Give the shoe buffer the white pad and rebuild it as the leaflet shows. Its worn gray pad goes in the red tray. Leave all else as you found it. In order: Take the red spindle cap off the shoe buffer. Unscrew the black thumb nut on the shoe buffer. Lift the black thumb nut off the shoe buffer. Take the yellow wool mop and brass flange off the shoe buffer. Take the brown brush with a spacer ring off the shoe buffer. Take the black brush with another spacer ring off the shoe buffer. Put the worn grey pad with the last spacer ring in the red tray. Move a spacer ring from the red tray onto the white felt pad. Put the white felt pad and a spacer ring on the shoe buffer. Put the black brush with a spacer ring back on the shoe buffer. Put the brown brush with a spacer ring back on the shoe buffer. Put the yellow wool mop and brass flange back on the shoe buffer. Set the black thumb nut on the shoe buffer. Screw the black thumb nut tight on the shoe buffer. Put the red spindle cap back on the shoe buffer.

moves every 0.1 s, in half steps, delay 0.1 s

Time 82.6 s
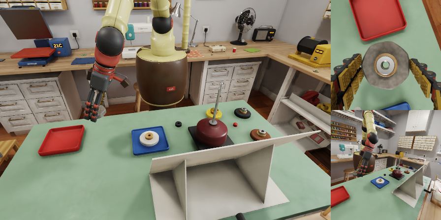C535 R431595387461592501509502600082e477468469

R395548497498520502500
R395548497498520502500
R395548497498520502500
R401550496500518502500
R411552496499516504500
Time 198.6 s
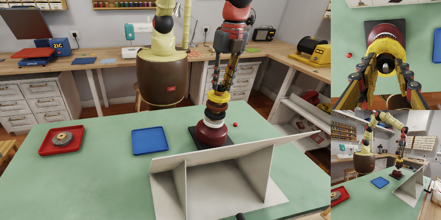C535 R552567393502600499400502494030e518455483

R498496502500630500500
R498496502500632500500
R498496502500632500500
R498496502500632500500
R498496502498632500500
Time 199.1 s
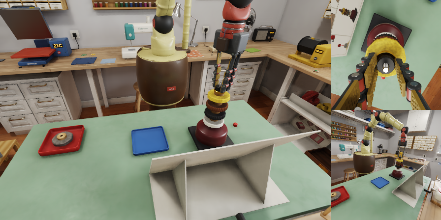C535 R552567392501600498450502587030e518455482

R498496502500630500500
R498496502498630500500
R498496502500632500500
R498496502500632500500
R498496502500606500500
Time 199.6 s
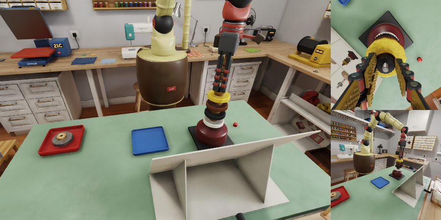C535 R551567390498600498556503583030e518455483

R498496502500556500500
hold
R498496502500504498500
hold
hold
R498496502500502500520
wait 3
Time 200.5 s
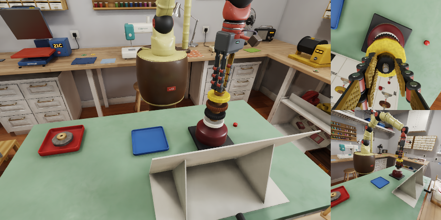C535 R550567390497600499581503559029e518455482

hold
hold
hold
hold
R498494502
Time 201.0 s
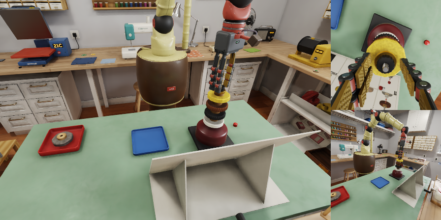C535 R550567390497600499581503558050e518455482

R497482504
R497464504500500500492
R497436504500492500500
R501418504500482500500
R522426514500462498500
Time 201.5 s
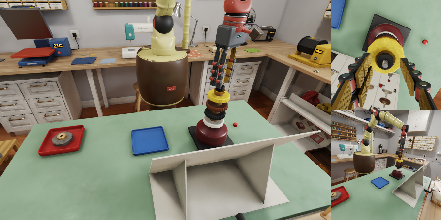C535 R550561391497600499580503559050e518453485

R545452531500444500500
R572480548500440500500
R591490557500446500500
R598500563500444500500
R596512563500436500500
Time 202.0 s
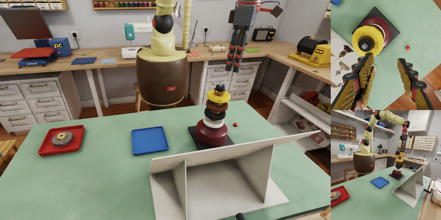C535 R564550399498600498549503587042e521449491

R583540556502428500500
R567568545502422498500
R545594531502424498500
R527606521500428498500
R510614512500434498500
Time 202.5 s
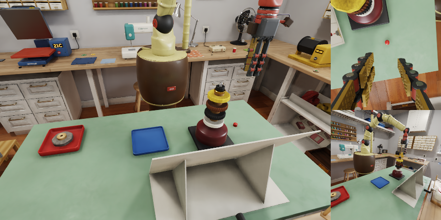C535 R586563412499600497490503599042e531452493

R501618504500438498500
R496618499500442498500
R494620501500442498500
R494618501498440498500
R494618501498440500500
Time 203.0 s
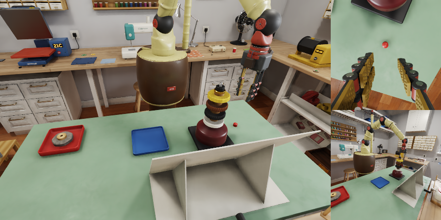C535 R588592414501600498439502580042e538463484

R496612497498444500500
R498604498498452498500
R498578498498468498500
R496548501498484498500
R496518501
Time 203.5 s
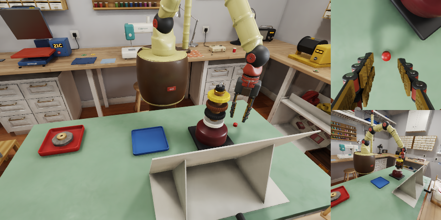C535 R588620414502600499411502546042e544478476

R496504501
hold
hold
Re511506486
hold
